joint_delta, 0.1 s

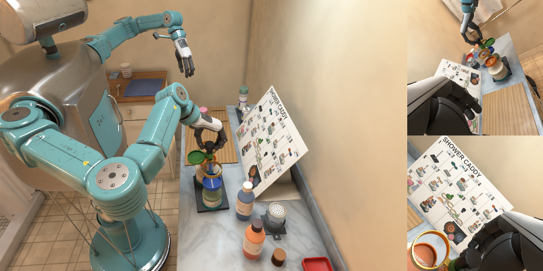R joints 89 39 -82 117 54 -85 71, 483 -122 261, -2 -1 -100, 100 10 -2, 31, tips 15 23 125, 21 70 125, 4 68 126. L joints 93 79 -75 114 111 -69 -25, 402 299 321, 0 0 -100, -50 87 1, 37, tips 15 -21 125, 21 -73 126, 4 -73 126. Torso joints 396. Base. Camera 448 -692 787, 2 76 -65, 100 -5 -3

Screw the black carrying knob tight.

R488562518466625679161511t500496500i500506500m500508500 L500500500499500500499501t500500500i500500500m500500500 B500500500
